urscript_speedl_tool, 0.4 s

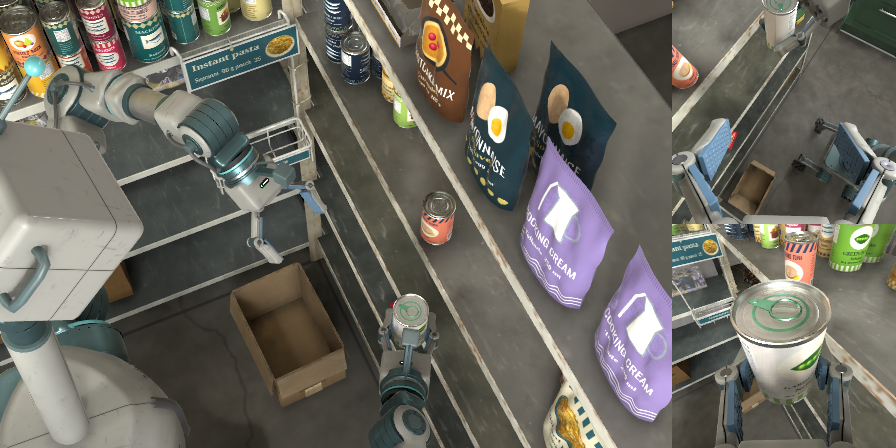R 72 1373 625, 11 34 93, 99 -1 -12, 51. L -93 1278 725, 56 71 -42, -60 0 -80, 96. Base. Camera 2419, -3 86 50, 100 3 0

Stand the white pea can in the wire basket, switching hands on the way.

speedl(in_tool([0.022, -0.123, 0.059, 0.66, 0.00, -0.23]), a=5) # right
rq_move(147) # right
speedl(in_tool([-0.001, 0.000, -0.001, 0.00, 0.00, 0.00]), a=5) # left
rq_move(0) # left
set_base([0.000, 0.000, 0.000])
